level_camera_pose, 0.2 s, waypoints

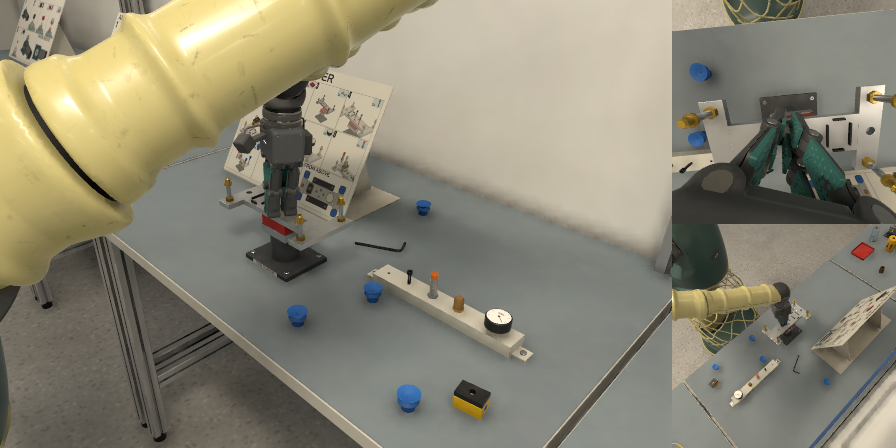R -99 450 882, -7 100 -3, -37 0 93, 8. Camera 576, 0 48 87, 100 1 0
R475613470493600497463500593008

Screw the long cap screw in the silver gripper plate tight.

R475612472493600500506500600000
